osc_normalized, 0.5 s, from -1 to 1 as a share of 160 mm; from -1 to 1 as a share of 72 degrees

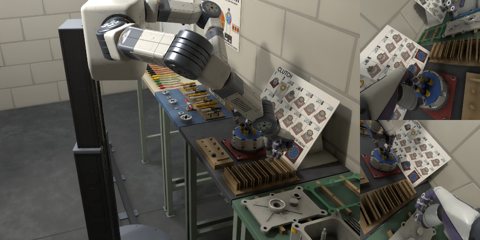R 566 -296 1022, 0 0 -100, 71 70 0, 10, tips 15 34 124, 23 59 125, 6 59 126, -10 40 66, -21 39 59. L 506 28 978, -2 0 -100, -93 37 2, 12, tips 15 -28 124, 15 -66 126, 7 -44 70, -10 -40 62, -22 -39 57. Base. Camera 291 -1412 1746, -2 89 -46, 100 1 -2

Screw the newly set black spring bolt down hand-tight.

[0.000, 0.000, 0.000, 0.000, 0.000, 0.000, 0.79, 0.000, 0.000, 0.000, 0.000, 0.000, 0.000, 0.000, 0.000, 0.000, 0.000, 0.000, 0.000, 0.000, 0.000, 0.000, 0.005, 0.000, -0.006, 0.008, 0.000, 0.821, 0.75, 0.000, 0.000, 0.000, 0.000, 0.000, 0.000, 0.000, 0.002, 0.015, 0.001, 0.000, 0.019, 0.001, -0.004, 0.015, 0.000, 0.000, 0.000]
